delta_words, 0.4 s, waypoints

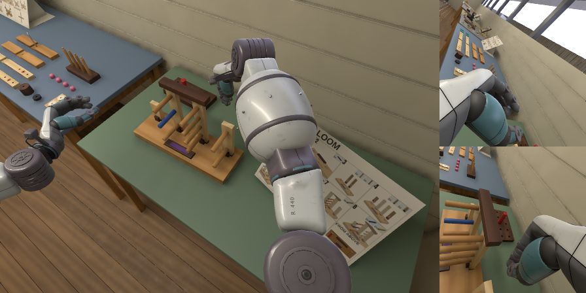R 4 566 599, -1 100 -1, -34 1 94, 0, tips 19 51 152, 25 63 155, 9 56 78. L -426 550 559, 65 22 73, 75 1 -66, 27, tips 21 -34 153, 34 -82 154, 9 -82 154. Base. Camera 1637, -2 81 59, 100 3 0

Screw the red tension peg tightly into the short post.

R left 1 tipaway 0t505526489i505473487m500500500 L right 0 tipnear 1 ccw 1 open 1t500500500i499499500 B502565468
